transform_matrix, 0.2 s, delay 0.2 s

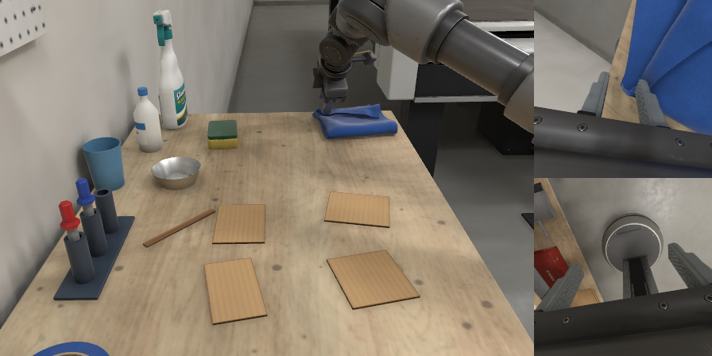R 380 0 183, 0 0 -100, 0 -100 0, 110. L 692 565 47, 58 8 -81, -80 -11 -59, 35. Camera -437 686 445, 88 2 -47, 1 -100 -2
right matrix: 1.000 0.001 0.000 0.380 0.001 -1.000 0.000 0.000 0.000 0.000 -1.000 0.183; gripper: 0.110
left matrix: 0.133 -0.803 0.581 0.692 -0.991 -0.109 0.076 0.565 0.002 -0.586 -0.811 0.047; gripper: 0.035

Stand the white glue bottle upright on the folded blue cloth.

right matrix: 1.000 0.001 0.000 0.380 0.001 -1.000 0.001 0.000 0.000 -0.001 -1.000 0.183
left matrix: 0.133 -0.804 0.580 0.686 -0.991 -0.108 0.077 0.565 0.001 -0.585 -0.811 0.092; gripper: 0.036
